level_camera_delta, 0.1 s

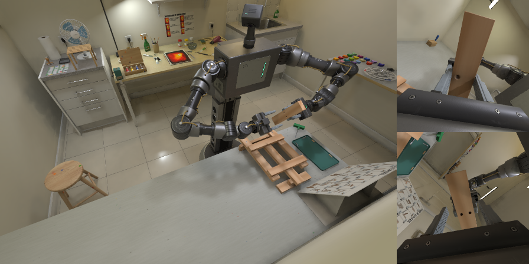R 404 655 711, 91 0 41, -35 -49 80, 70. L 456 626 716, -91 0 -41, -35 -49 80, 47. Base. Camera 975, -1 73 69, 100 2 0

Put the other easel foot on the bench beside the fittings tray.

R476508491492492501500 L542506523500500500490 B500500500
